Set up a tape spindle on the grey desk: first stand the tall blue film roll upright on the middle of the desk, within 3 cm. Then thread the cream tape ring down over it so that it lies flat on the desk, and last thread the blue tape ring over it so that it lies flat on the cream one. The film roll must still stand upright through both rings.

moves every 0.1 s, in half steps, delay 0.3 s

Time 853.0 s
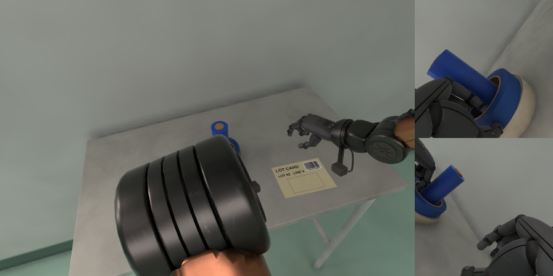C545 R546623357472590534442456569016t513519605i513559605m505536562r492534556e600532287 L494642354498593538504538408007t513474604i513447605m506463553r492464547e492545270

L501498498t500503500i500498500m500500505r500501504
L501484498t500502501m500502506r500502506
L499468496t500502501m500501506r500502505
L501456479m500500505r500501505e508464471
L501450462m500500502r500500503
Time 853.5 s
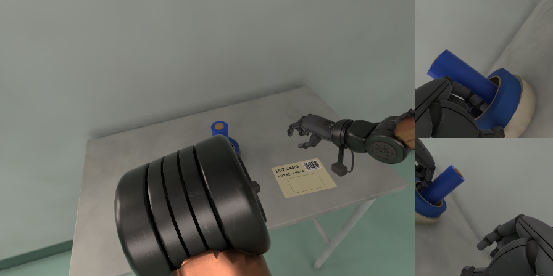C545 R546623357472590534442456569016t513519605i513559605m505536562r492534556e600532287 L494642354498593538504538408014t513479604i513442605m506463556r492465549e492544270

L494446447m500500502
L484448437
L474454436
L466460441i500499501
L469470457
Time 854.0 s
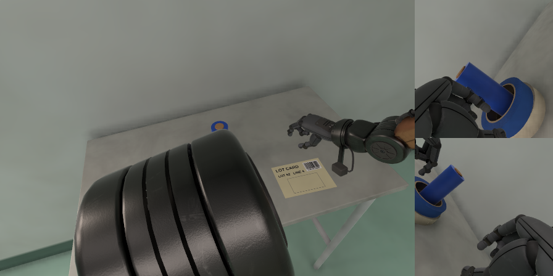C545 R546622357472590534442456569016t513519605i513560605m505536562r492534556e600532287 L494629345498592538504538408015t512481605i513441605m506464562r492467555e492532258

L480480472
L490490486
hold
hold
hold
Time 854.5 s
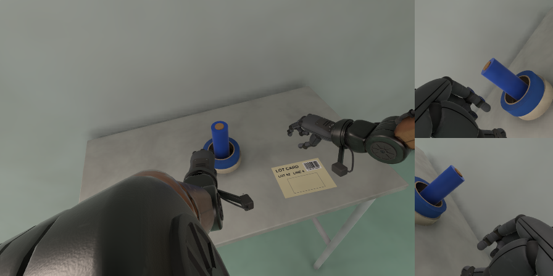C545 R546623357472590534442456569016t513519605i513559605m505536562r492534556e600532287 L487621333498592538504538408016t512481605i513440606m506464562r492466555e487526246

hold
hold
hold
hold
hold
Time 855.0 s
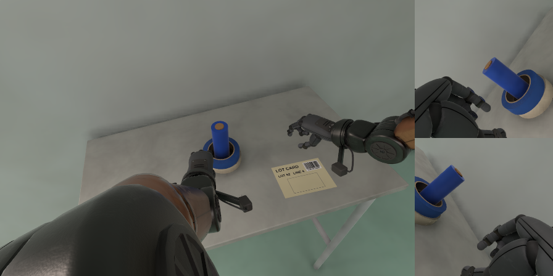C545 R546623357472590534442456569016t513519605i513559605m505536562r492534556e600532287 L487621333498593538504538408016t512481605i513440606m506464562r492466555e487526246

hold
hold
hold
hold
hold
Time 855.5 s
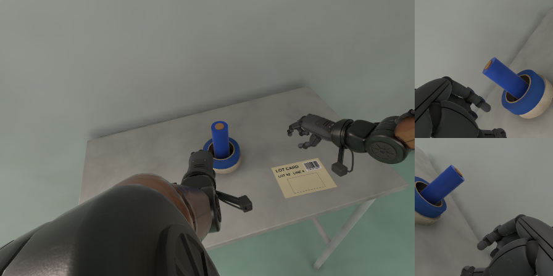C545 R546623357472590534442456569016t513519605i513559605m505536562r492534556e600532287 L487621333498593538504538408016t512481605i513440606m506464562r492466555e487526246

done
